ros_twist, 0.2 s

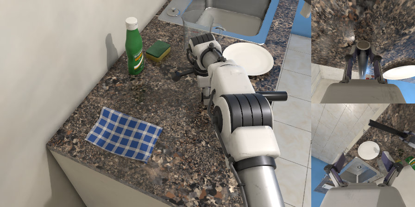R 681 -249 314, 0 0 -100, 0 100 0, 96. L 718 45 36, -6 -16 -99, 94 -35 0, 33. Camera 194 397 738, 61 -19 -77, -33 -94 -3

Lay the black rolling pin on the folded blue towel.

right_twist: {linear: {x: 0.000, y: 0.000, z: 0.000}, angular: {x: 0.00, y: 0.00, z: 0.00}}
right_gripper: {position: 0.096}
left_twist: {linear: {x: -0.058, y: 0.051, z: 0.133}, angular: {x: -0.02, y: -0.01, z: 0.88}}
left_gripper: {position: 0.000}
